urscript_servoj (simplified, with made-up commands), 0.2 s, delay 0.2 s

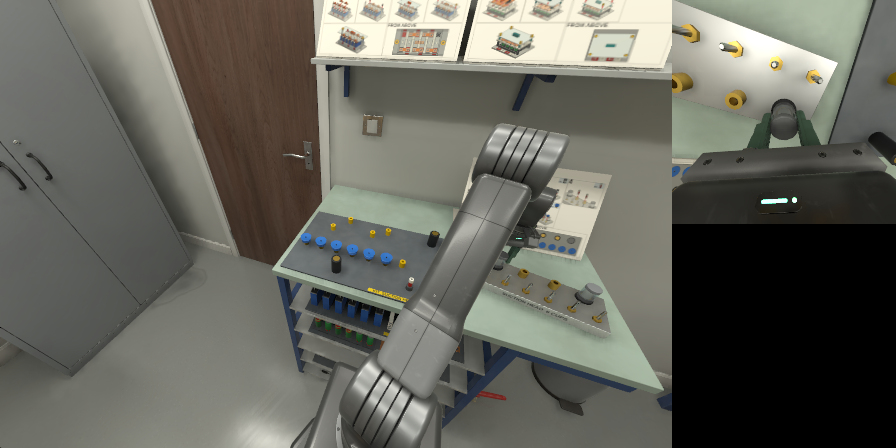R joints 20 52 63 0 66 150, 618 -267 948, 0 0 -100, -18 98 0, 34. Torso joints 480. Base. Camera -88 30 1533, 73 28 -63, 36 -93 0
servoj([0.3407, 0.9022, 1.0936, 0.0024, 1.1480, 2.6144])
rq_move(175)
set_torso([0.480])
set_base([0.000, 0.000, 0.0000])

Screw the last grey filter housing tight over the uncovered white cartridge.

servoj([0.3414, 0.9019, 1.0941, 0.0039, 1.1479, 2.8907])
rq_move(148)
set_base([0.000, 0.000, -0.0001])
